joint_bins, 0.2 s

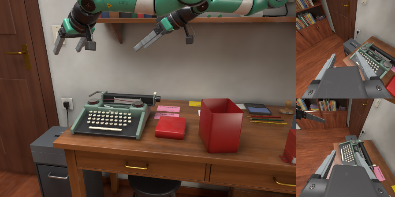R joints -57 13 81 -35 -51 45, 362 159 396, 73 32 -60, 40 -92 0, 64. L joints 33 13 81 34 -51 -45, 476 386 397, 80 0 -60, 0 -100 0, 64. Torso joints 613. Base. Camera -235 684 497, 69 -63 -36, -68 -73 -1

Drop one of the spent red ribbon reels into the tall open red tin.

128 128 128 128 128 128 204 128 128 128 128 128 128 204 128 140 141 105
